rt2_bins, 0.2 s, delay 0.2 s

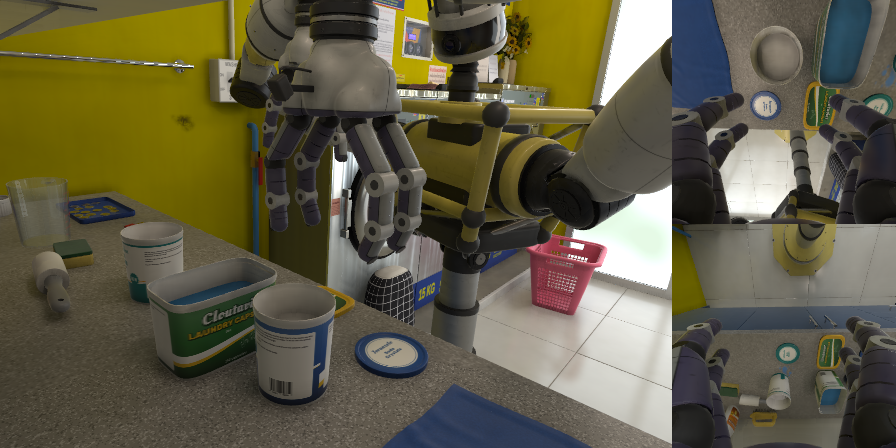R 468 1 261, 0 0 -100, -39 92 0, 202, tips 29 -117 235, 29 116 235, -29 116 235, -29 -116 235. L 577 403 200, 0 2 -100, 40 -92 -2, 142, tips 29 88 235, 29 -79 235, -29 -79 235, -29 79 235. Camera 818 938 382, -39 -87 -29, -92 40 4

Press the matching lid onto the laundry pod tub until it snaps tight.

0 128 128 128 128 128 128 0 128 128 128 128 128 128 128 128 128 128 128 128 126 101 103 128 128 128 104 128 122 128 128 130 128 128 130 128 128 126 128
